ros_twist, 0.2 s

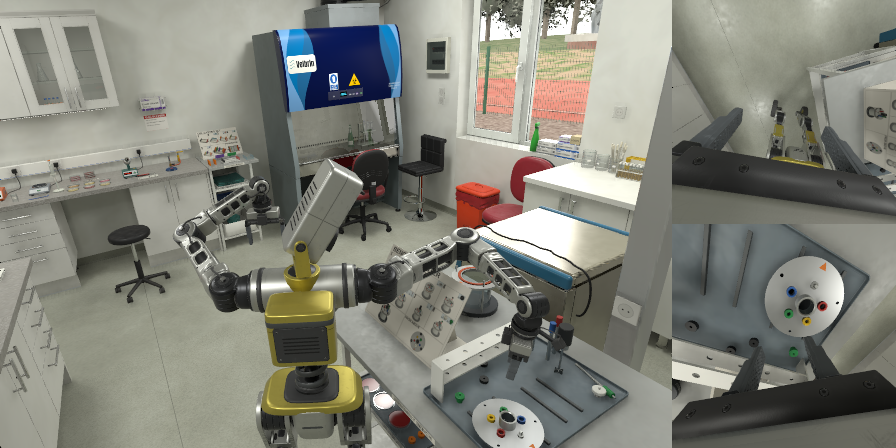R -78 -558 171, 6 14 -99, -91 40 0, 55. L 407 165 373, 0 0 -100, 0 -100 0, 110. Base. Camera -976 -141 1004, 92 3 -39, 1 -100 -7

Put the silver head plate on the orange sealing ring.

right_twist: {linear: {x: -0.174, y: 0.031, z: -0.162}, angular: {x: -0.03, y: 0.01, z: -0.89}}
right_gripper: {position: 0.060}
left_twist: {linear: {x: 0.000, y: 0.000, z: 0.000}, angular: {x: 0.00, y: 0.00, z: 0.00}}
left_gripper: {position: 0.110}
cmd_vel: {linear: {x: 0.000, y: 0.000}, angular: {z: 0.00}}
